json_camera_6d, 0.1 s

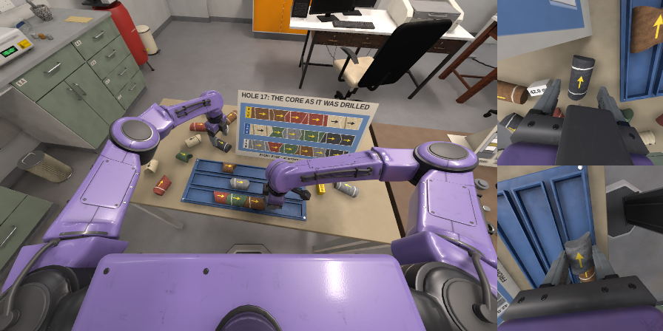R 94 134 636, 0 51 86, -16 85 -51, 45. L -142 -136 810, 0 51 86, -53 73 -43, 72. Base. Head 0 59. Camera 695, 0 -52 -86
{"right": {"position": [0.094, 0.134, 0.636], "rotation": [0.988, 0.133, -0.084, -0.157, 0.847, -0.508], "gripper": 0.045}, "left": {"position": [-0.142, -0.136, 0.810], "rotation": [0.845, 0.457, -0.278, -0.535, 0.726, -0.432], "gripper": 0.072}, "base": [0.000, 0.000, 0.000], "head": [0.002, 1.029]}

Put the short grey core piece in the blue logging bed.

{"right": {"position": [0.091, 0.149, 0.658], "rotation": [0.988, 0.134, -0.083, -0.157, 0.847, -0.508], "gripper": 0.034}, "left": {"position": [-0.140, -0.121, 0.835], "rotation": [0.845, 0.456, -0.280, -0.535, 0.727, -0.431], "gripper": 0.072}, "base": [0.000, 0.000, 0.000], "head": [0.002, 1.029]}
